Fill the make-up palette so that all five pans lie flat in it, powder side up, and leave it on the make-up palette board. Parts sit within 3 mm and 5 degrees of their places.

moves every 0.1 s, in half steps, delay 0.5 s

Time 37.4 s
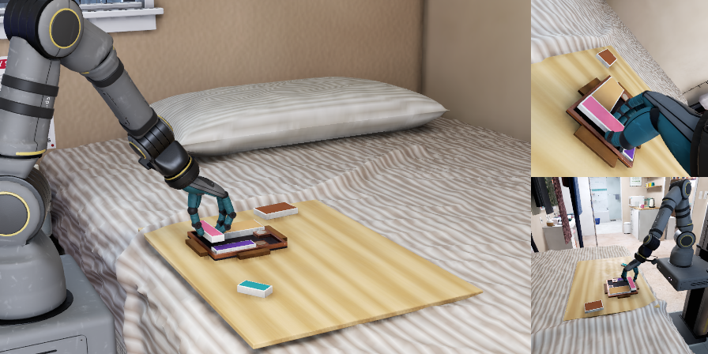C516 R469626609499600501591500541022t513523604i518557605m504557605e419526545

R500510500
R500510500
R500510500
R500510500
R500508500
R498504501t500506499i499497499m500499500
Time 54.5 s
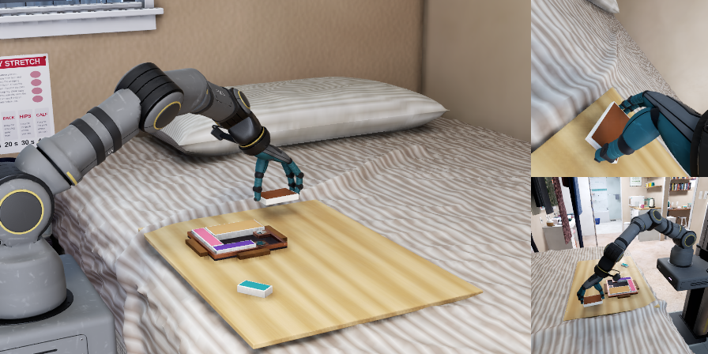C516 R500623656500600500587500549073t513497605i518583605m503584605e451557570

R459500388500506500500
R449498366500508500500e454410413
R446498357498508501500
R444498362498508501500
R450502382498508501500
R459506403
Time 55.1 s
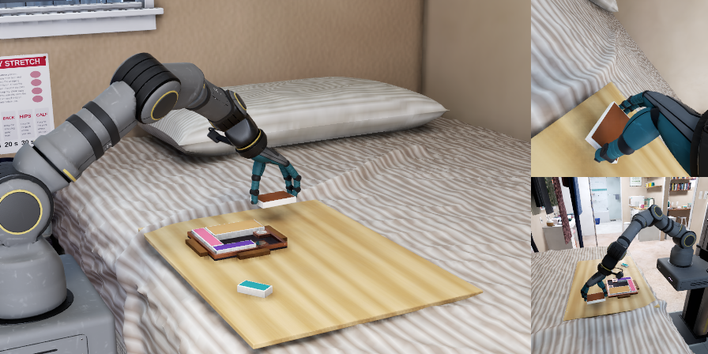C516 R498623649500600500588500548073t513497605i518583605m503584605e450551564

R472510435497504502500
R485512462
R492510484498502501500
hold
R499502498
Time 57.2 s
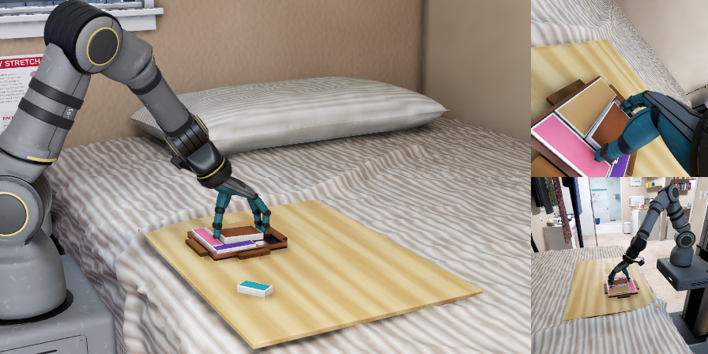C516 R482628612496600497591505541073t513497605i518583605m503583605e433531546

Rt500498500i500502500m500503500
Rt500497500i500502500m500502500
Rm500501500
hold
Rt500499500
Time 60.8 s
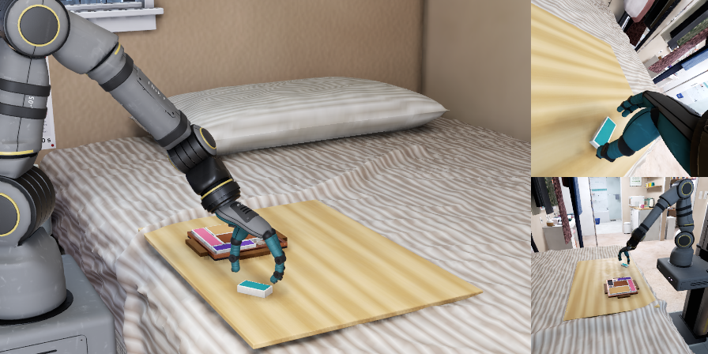C516 R491625556500600500585500448064t513501604i518578605m503577605e417525540

hold
hold
hold
Rt500503500i500497500m500497500
Rt500506500i500495500m500495500
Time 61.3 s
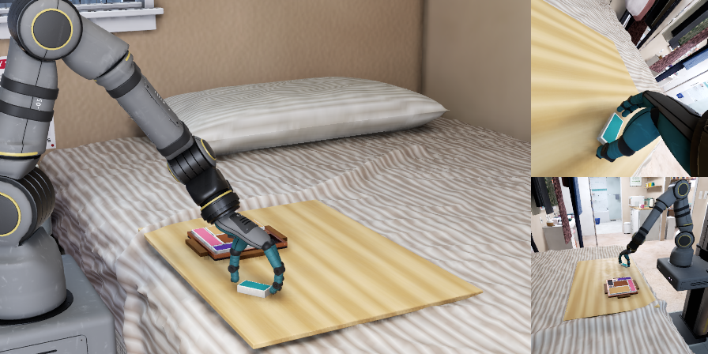C516 R491630557500600500585500448064t513501604i518578605m503577605e421526540

Rm500495500
Rt500505500i500495500m500495500
Rt500501500i500499500m500499500
Rt500506500i500497500m500498500
Rt500502500m500498500
Rt500503500m500499500
Rt500506500i500495500m500497500
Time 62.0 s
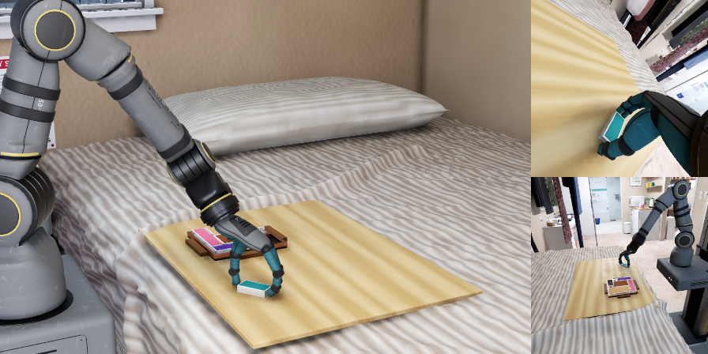C516 R490631557500600500585500448056t513505604i518574605m503573605e422526540

Rt500511499i500493499m500496499
hold
Rt501512499i500493499m500495499
Ri500493500
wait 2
R500494500
R499484498
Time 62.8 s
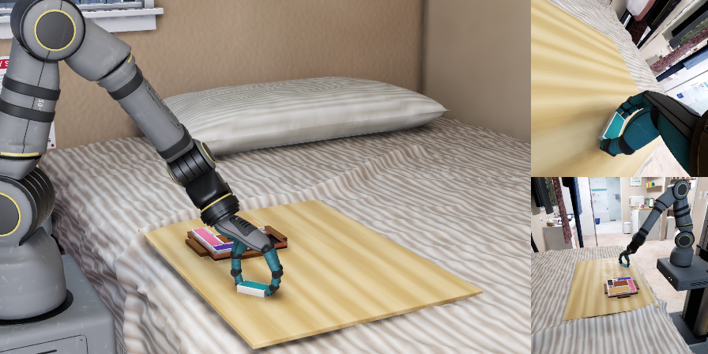C516 R490631557500600500585500448047t513510604i518569605m503570605e422526540

R499468498
R500456500
R500460500
R500474500
R502488499
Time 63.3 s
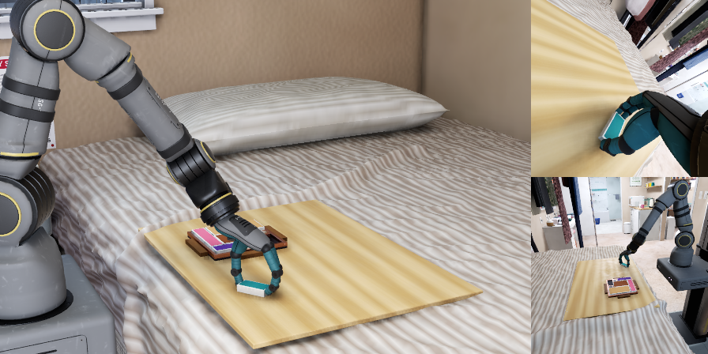C516 R490630557500600500585500448047t513510604i518569605m503570605e422526540

hold
hold
hold
R502500506
R501500516500504500500
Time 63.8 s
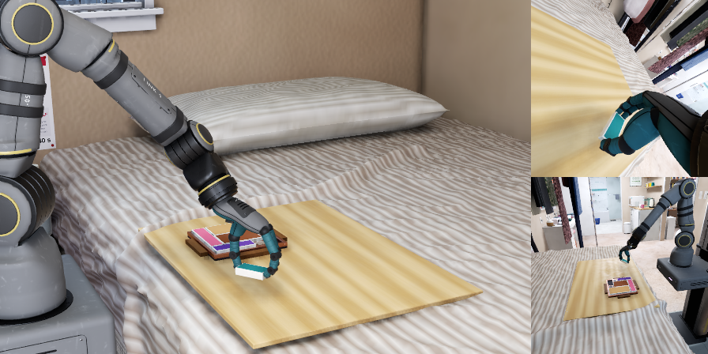C516 R490623557500600500585500448047t513510604i518569605m503570605e414524540

R505502542500514500500
R509502570500524500500e566516503
R514502603500532500500e594528513
R514502622500538500500
R517502634500540500500
R521502636500542500500
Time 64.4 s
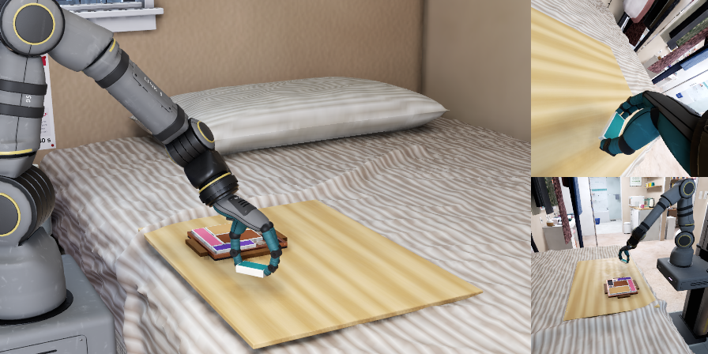C516 R490623559500600500585500447047t513510604i518569605m503570605e415524540

R526500636502542499500
R523502632502542499500
R518506617502536499500
R513510594502528499500
R506510561502518499500
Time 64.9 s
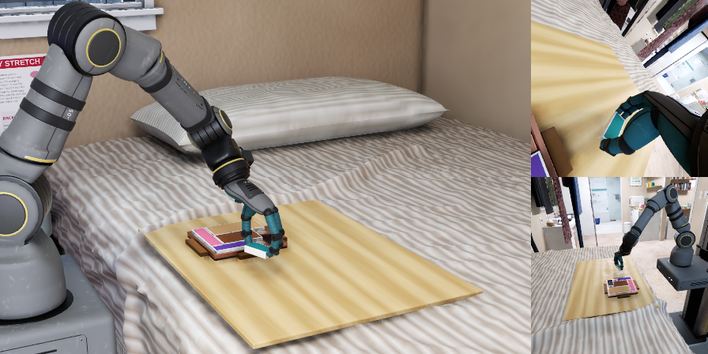C516 R494623586500600500565500424047t513510604i518569605m503570605e439534548

R503508531
R500504512
hold
R501500502
hold
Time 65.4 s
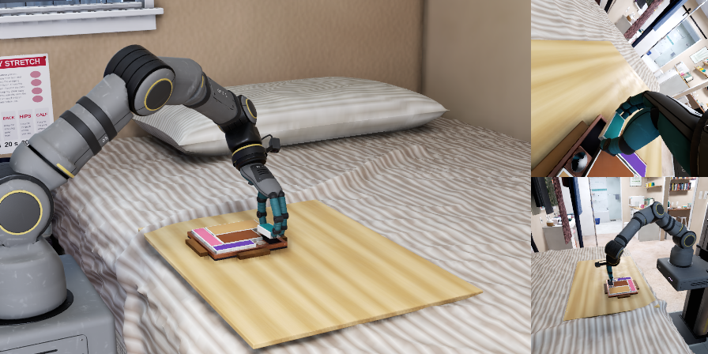C516 R498625610500600500544500410047t513510604i518569605m503570605e449552567

hold
hold
R501498497
hold
hold
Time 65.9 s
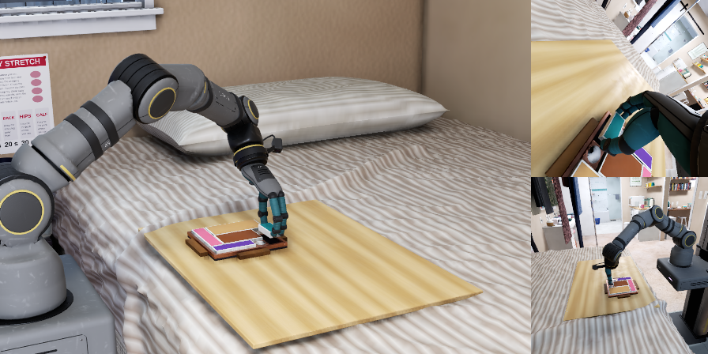C516 R498626612501600500543500410047t513510604i518569605m503570605e449553568

hold
R500502500500502500500
R501504497
R499510498
R501512497500502500500
R502514499
R503514498e509510499
hold
R502506496t500509499i500494500m500497500
Rt500503500i500498500m500499500
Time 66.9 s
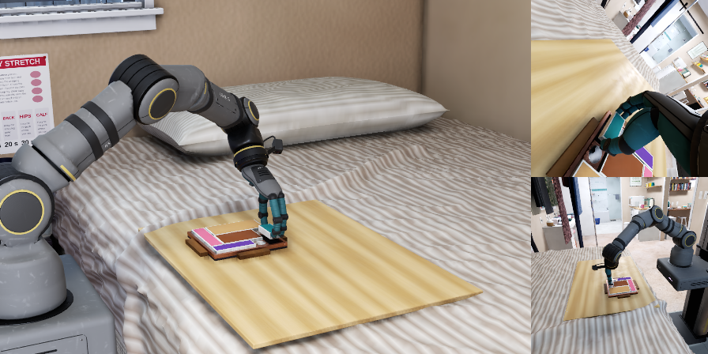C516 R498626612501600500542500409047t513510604i518569605m503570605e449554568

Rt500499500i500501500m500501500
Rt500499500i500502500m500502500
Rt500499500i500503500m500503500
Rt500498500i500503500m500504500
Rt500497500i500503500m500505500
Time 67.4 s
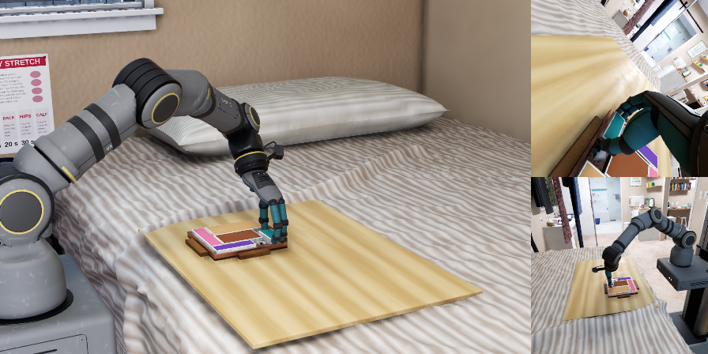C516 R498629612501600500541500409047t513509604i518569605m503569605e451555568

R502500499t500497500
Rt500497500m500501500
hold
Rt501498500
hold
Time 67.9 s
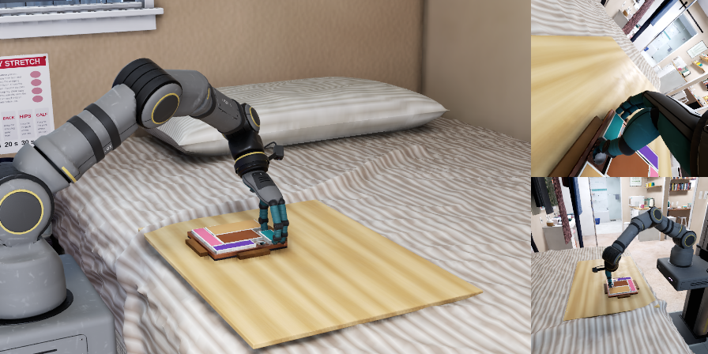C516 R498629612501600500541500409054t513507604i518573605m503573605e451555568

hold
R500490500
R500476500t500496500i500503500m500503500
R500446500500498500500t500491500i500509500m500508501
R499418498500496500500t499487499i500513499m500514500
R493396497500486500500t500489499i500511499m500512500
R485394495500474500500t500494499i500507499m500508500
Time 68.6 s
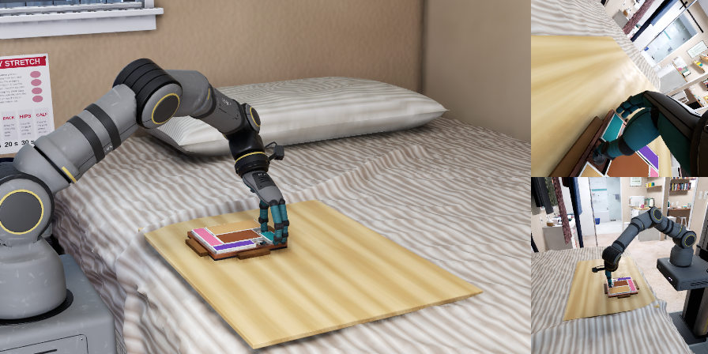C516 R498629612501600500541500409058t513504604i518574605m503574605e451555568

R476410492500456500500e464436454
R472434487498444501500
R473460484498438501500
R473480484498438501500
R474492486498444501500
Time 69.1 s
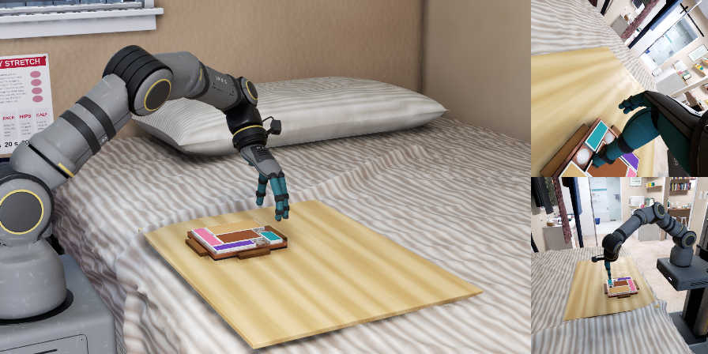C516 R497612612501600501548500412081t513490604i518588605m503588605e446547565

R480498487498452501500
R486498490501468502500
R493500493501482502500
hold
hold
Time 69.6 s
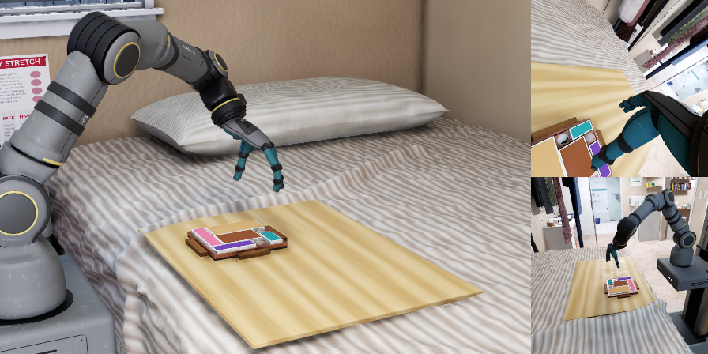C516 R491603609501600500581499442081t513490603i518589604m503590605e436534553

hold
hold
hold
hold
hold
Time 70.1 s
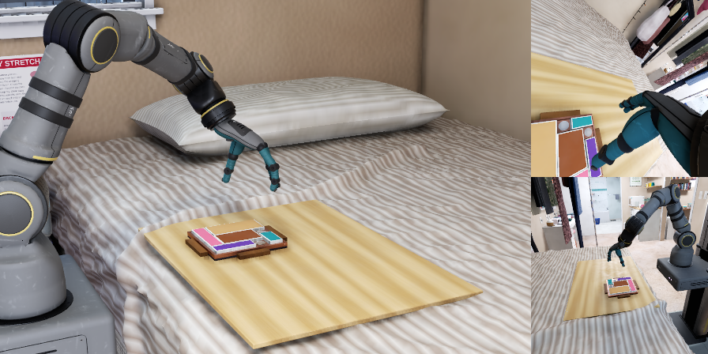C516 R488603607500600500589500455081t513490603i518589604m503590605e431531549

hold
hold
hold
hold
hold
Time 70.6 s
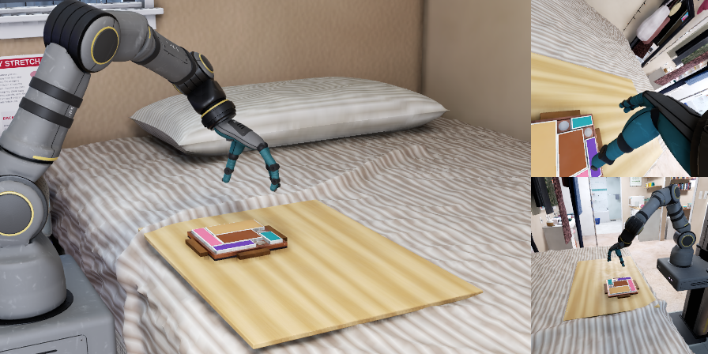C516 R488603607500600500589500455081t513490603i518589604m503590605e432531549

hold
hold
hold
hold
hold
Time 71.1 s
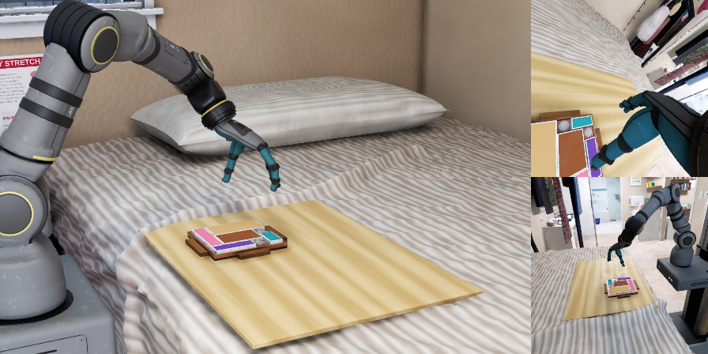C516 R488602607500600500589500455081t513490603i518589604m503590605e432531549

done
